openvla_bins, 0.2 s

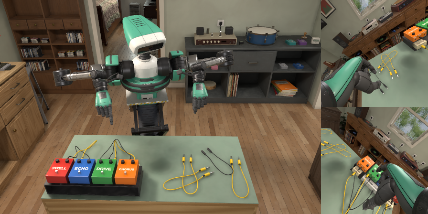R -249 51 1315, 13 87 47, 21 44 -87, 72, tips 15 -12 123, 15 105 123, 6 43 74, -10 40 66, -21 39 60. L 176 12 1356, -6 89 45, -4 -45 89, 13, tips 15 -27 125, 15 -67 125, 6 -44 75, -10 -40 66, -21 -39 60. Base. Camera 992, -3 -85 -53

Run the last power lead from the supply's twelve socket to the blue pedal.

128 128 128 128 128 128 190 128 128 128 128 128 128 128 128 128 128 128 128 128 128 128 128 128 128 128 128 128 36 128 128 128 128 128 128 128 128 128 128 128 128 128 128 128 124 147 136
